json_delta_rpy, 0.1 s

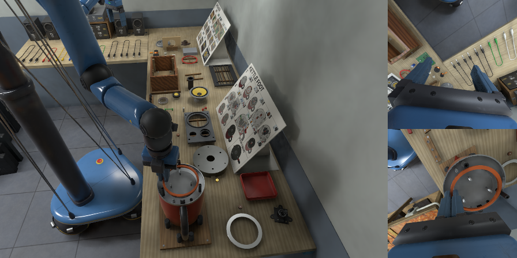R 70 -668 212, 0 0 -100, 60 -80 0, 7. L 520 309 289, 0 0 -100, -16 99 0, 94. Base. Camera -160 -1040 841, 49 51 -70, 72 -69 0

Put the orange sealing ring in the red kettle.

{"right": {"position": {"x": -0.7, "y": -0.6, "z": -2.5}, "grip": 0.00}}
